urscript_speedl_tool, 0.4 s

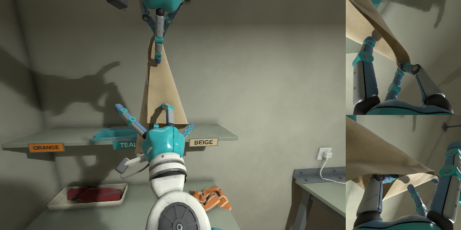R -34 62 288, -18 -47 87, 45 -82 -35, 30, tips 0 -22 123, 96 0 109, 0 22 123, -96 0 109. L -33 -142 319, -16 34 93, -99 -8 -14, 0, tips 0 3 124, 75 0 122, 0 -4 127, -75 0 122. Base. Head 0 12. Camera 1327, 0 21 98, 100 0 0

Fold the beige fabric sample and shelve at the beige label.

speedl(in_tool([0.004, 0.008, 0.007, 0.00, 0.00, 0.00]), a=5) # right
rq_move(193) # right
set_thumb([0.000, 0.000, 0.000]) # right
set_index([0.000, 0.000, 0.000]) # right
set_middle([0.000, 0.000, 0.000]) # right
set_ring([0.000, 0.000, 0.000]) # right
speedl(in_tool([0.000, 0.000, 0.000, 0.00, 0.00, 0.00]), a=5) # left
rq_move(255) # left
set_thumb([0.000, 0.000, 0.000]) # left
set_index([0.000, 0.000, 0.000]) # left
set_middle([0.000, 0.000, 0.000]) # left
set_ring([0.000, 0.000, 0.000]) # left
set_base([0.000, 0.000, 0.000])
set_head([0.00, 0.00])
